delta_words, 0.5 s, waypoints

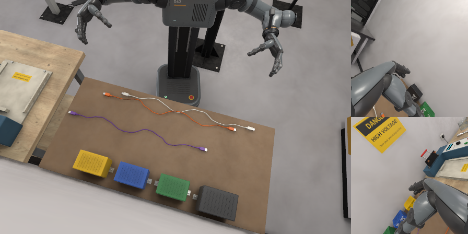R -282 645 609, 45 24 -86, -89 20 -41, 96, tips 17 -13 122, 29 106 124, 6 107 125, -18 107 121. L 393 692 524, -69 22 -69, -70 3 71, 96, tips 17 13 122, 29 -106 123, 6 -107 125, -18 -107 121. Base. Camera 1085, 5 93 37, 100 -5 0

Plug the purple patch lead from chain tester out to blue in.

R left 2 down 1 near 3 tipaway 0 L left 3 near 3 tipaway 0 B590489357
